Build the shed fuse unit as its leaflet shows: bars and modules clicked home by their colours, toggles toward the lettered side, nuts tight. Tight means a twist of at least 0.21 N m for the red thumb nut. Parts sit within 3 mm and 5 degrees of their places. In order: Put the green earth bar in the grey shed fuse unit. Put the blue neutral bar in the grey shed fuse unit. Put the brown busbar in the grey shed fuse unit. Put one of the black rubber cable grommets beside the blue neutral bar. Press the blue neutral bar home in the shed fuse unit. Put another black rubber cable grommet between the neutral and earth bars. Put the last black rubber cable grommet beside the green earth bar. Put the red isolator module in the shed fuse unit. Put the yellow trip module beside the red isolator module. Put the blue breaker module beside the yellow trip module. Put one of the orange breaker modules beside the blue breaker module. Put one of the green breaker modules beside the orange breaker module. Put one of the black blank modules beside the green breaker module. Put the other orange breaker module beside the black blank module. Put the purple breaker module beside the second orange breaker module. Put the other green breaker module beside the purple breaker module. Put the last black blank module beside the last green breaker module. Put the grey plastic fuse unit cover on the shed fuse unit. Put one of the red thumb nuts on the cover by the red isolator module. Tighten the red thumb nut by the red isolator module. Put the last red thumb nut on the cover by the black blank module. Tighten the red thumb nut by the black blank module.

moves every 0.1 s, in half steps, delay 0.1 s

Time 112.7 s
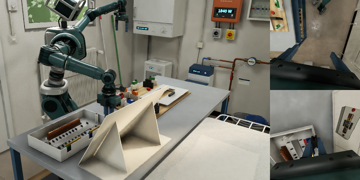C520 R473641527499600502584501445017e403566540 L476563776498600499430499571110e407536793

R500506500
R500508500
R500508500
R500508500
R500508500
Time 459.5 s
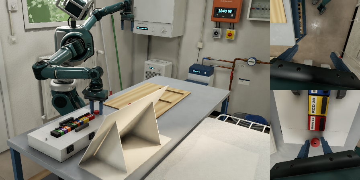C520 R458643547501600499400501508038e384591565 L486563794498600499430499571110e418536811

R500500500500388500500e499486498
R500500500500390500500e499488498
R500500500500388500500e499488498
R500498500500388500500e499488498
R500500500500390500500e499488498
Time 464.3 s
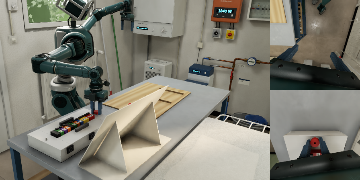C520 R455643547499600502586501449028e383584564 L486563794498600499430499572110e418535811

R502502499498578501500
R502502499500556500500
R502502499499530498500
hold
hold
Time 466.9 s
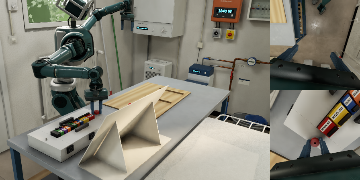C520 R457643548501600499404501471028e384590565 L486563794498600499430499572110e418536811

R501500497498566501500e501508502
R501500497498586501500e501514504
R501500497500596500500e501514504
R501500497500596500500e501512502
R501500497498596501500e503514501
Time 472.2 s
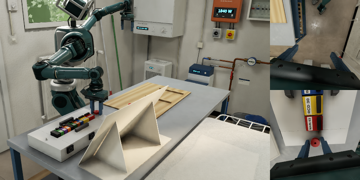C520 R458643547500600498405501531036e384592565 L486563794498600499430499572110e418535811

hold
hold
R500500500500500500476
hold
hold
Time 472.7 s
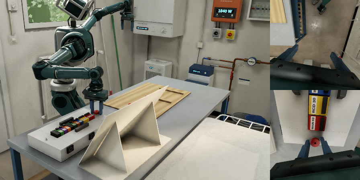C520 R458643547500600498404500527028e384592565 L486563794498600499430499572110e418536811

hold
hold
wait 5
R500500500500510500500
R500502500500520500500
R500502500500528500500
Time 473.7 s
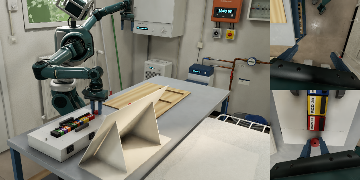C520 R458643547500600498406501533027e384592565 L486563794498600499430499572110e418536811

R500502500500532500500
R499500498500536500500e501508502
R501500497500536500500e501510504
R500500500500534500500e501508502
R500500500500528500500e500504500
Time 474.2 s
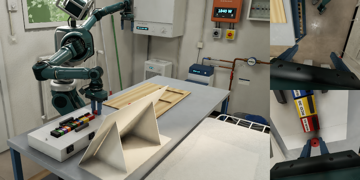C520 R458643546500600498419501558026e384593566 L486563794498600499430499571110e418535811

R500500500500518500500
hold
hold
hold
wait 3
R500500500500502500514
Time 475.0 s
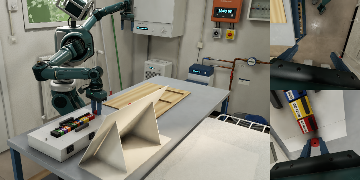C520 R458643546500600498423501563026e384594566 L486563794498600499430499572110e418536811

R500500500500502500512
hold
hold
hold
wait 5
R500492500
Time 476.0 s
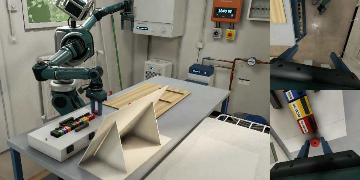C520 R458643546500600498423501564038e384594566 L486563794498600499430499571110e418536811

R500482500
R500466500e500482496
R500454500e502470493
R504458505500496500500e502470493
R508470510500492500500e506476493
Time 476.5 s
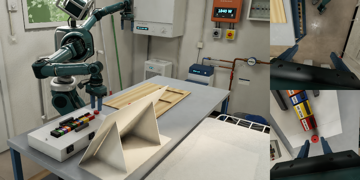C520 R458634547500600498423501564038e384589564 L486563794498600499430499571110e418535811

R516484520500484500500
R525494531500476500504
R533500541500468500500
R537500546500464500500
R538502550500462500500
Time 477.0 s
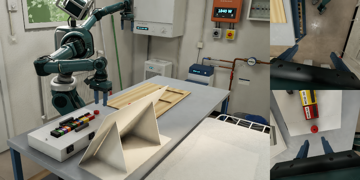C520 R465632555500600498410501544042e389585562 L486563794498600499430499571110e418535811

R536502550500462500500e534496489
R538500550500460500500e537496490
R538500550500462500500e541494491
R538500550502462499500
R537502552502460499500
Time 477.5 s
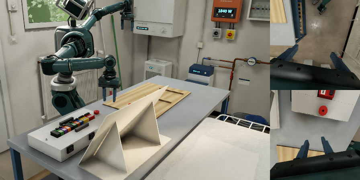C520 R475633569501600498401501511042e399583559 L486563794498600499430499571110e418535811

R539498552500460500500
R539500552500462500500
R539500552500462500500
R536500550500462500504
R538500550502462499500
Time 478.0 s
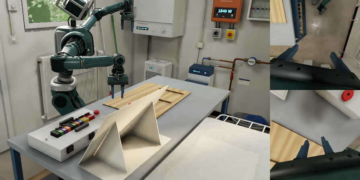C520 R484632583501600498403500475042e412578558 L486563794498600499430499571110e418535811

R539500547502462499500
R540502549500460500500
R538508550500460500500
R536518550500462500500
R535530549500464500500
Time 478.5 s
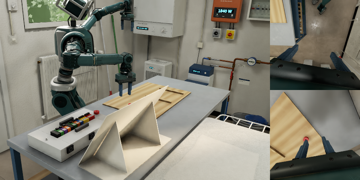C520 R494634596501600499418500443046e428574559 L486563794498600499430499572110e418535811

R534540545500466500503
R529544538502470499500
R519536527502478499496
R511522517501488497500
R507508508499494498500
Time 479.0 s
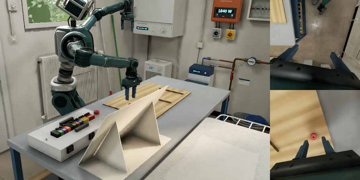C520 R500643605501600500433501426044e439573563 L487563794498600499430499572110e418535811

hold
hold
hold
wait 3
R500506500
R500514500500500500503
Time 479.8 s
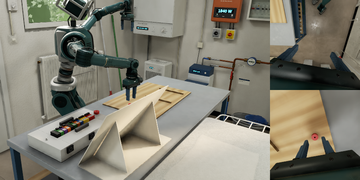C520 R500644606501600500434501425044e440573563 L486563794498600499430499571110e418535811

R498526501500498500500
R499536503500496500493
R499542503500496500500
R498540501500496500500
R498530501500496500500
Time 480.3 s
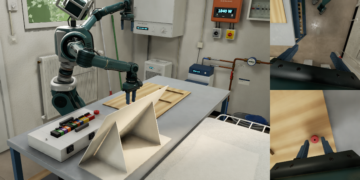C520 R500652606501600500436500423040e442574564 L486563794498600499430499571110e418535811

R500518500
R500510500
hold
hold
hold
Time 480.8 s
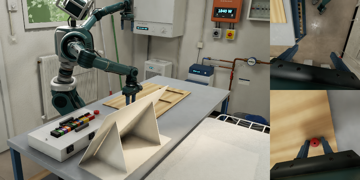C520 R500656606501600500437501422040e442574564 L486563794498600499430499571110e418535811

hold
hold
hold
R500500500500500500480
hold
hold
hold
hold
hold
R500500500500500500490
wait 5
R500490500
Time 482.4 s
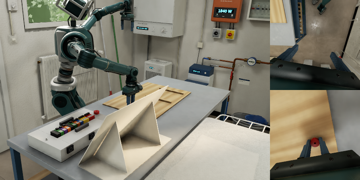C520 R500656606501600500437501422027e442574564 L486563794498600499430499572110e418535811

R500480500
R500460500
R499446498500498500500
R495428491500494500500
R486422480500488500500
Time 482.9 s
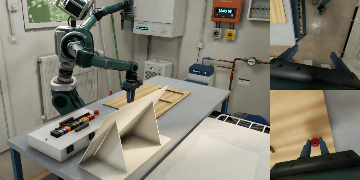C520 R500644606502600500438501421027e439573563 L486563794498600499430499571110e418535811

R475426462501480502500
R464440450501472502500
R458460441500466500500
R454478436500462500500e427524489
R455490432498462501500e429530493
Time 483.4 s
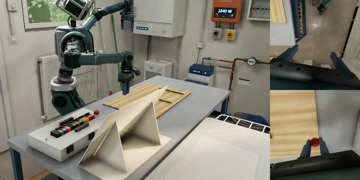C520 R490630592502600501461501408027e422575558 L486563794498600499430499571110e418536811

R452498430499462503500e432530496
R453500432501460502500e434524499
R451500433500460500500
R454498434500462500500
R453500432498462501500
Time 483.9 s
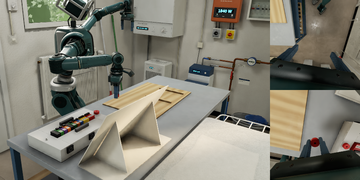C520 R477630575501600501495501400027e404582559 L486563794498600499430499572110e418536811

R454500430498460501500
R453500432500460500500e451518512
R453500432500460500500e454518513
R454502434500460500500e457510512
R452502430498460501500e461504510
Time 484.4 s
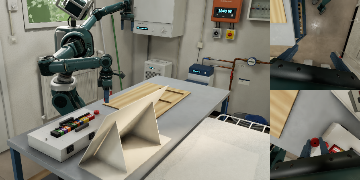C520 R464630556501600502530501405027e391585561 L486563794498600499430499571110e418536811

R453500432498460501500e467504510
R453500432500460500500e472502511
R453500432500462500500e476498509
R453500432500462500500e479496508
R455500432498460501500e483496506
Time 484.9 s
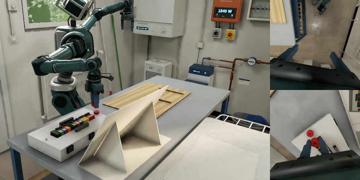C520 R452630538501600502561501421027e384586564 L486563794498600499430499572110e418535811

R455500432498460501500e489496504
R452500430498460501500e490494502
R453500432500460500500e494492500
R453498432500460500500e499492498
R456498433498460501500e503488497
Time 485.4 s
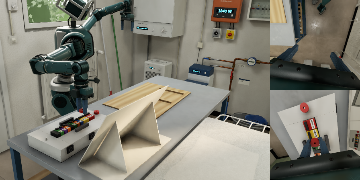C520 R439630520500600502585501447027e381584565 L486563794498600499430499572110e418536811

R456502433498460501500e507490495
R456502433500462500500e512488493
R453500432500462500500e518488491
R458498439498464501500e520488490
R465500447498468501500e521490492
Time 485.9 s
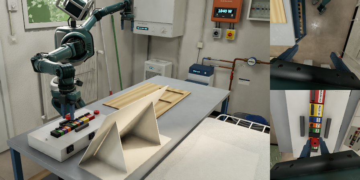C520 R427630502499600502598501479027e385581563 L486563794498600499430499572110e418536811

R475500462498478501500
R485500478498486501500
hold
hold
R500500500
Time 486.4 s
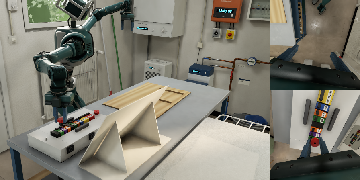C520 R424630496499600501600501491027e388580562 L486563794498600499430499572110e418536811

hold
B499499500
B495495500
B488487500
B481479500
B476473500
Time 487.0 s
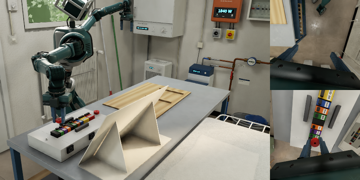C520 R421630491499600501600501491027e384580556 L483563789498600499430499571110e415536806

B475472500
B478476499
B485484499
hold
hold
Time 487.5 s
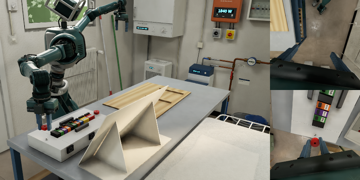C520 R412630479499600501600501490027e376580545 L475563776498600500430499572110e407536794

hold
hold
hold
hold
hold
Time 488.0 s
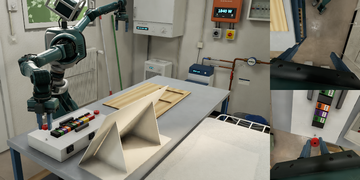C520 R413630479499600501600501490027e376580545 L476563777498600499430499572110e408536794

hold
hold
R500504500
R500510500
R500518500
R499526503
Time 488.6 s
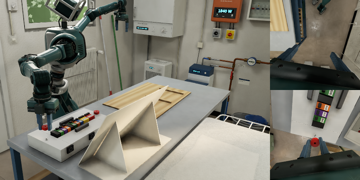C520 R413631479499600501600501490027e376581545 L476563777498600499430499572110e408536794

R499530503
R498530501
R498522501
R500514500
R500506500
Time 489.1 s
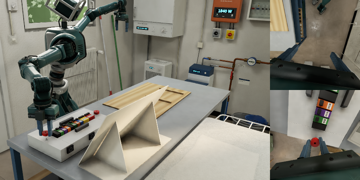C520 R412638480499600501600501490027e376582545 L476563777498600499430499572110e408536794

hold
R500500500
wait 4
R500504500
R500506500
R500508500
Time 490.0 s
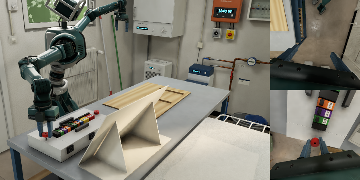C520 R412639480499600501600501490027e376583545 L476563777498600499430499572110e408536794

R500510500
R500510500
R499510498
R499508498
R500506500
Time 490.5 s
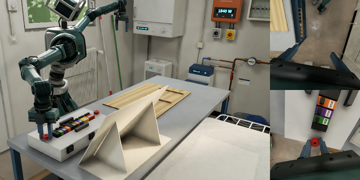C520 R412642480499600501600501490027e376583545 L476563777498600499430499572110e408536794

hold
R500506500
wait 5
R500506500500520500504
R500506500500546500500e501510502
R500506500500572500500e501512502
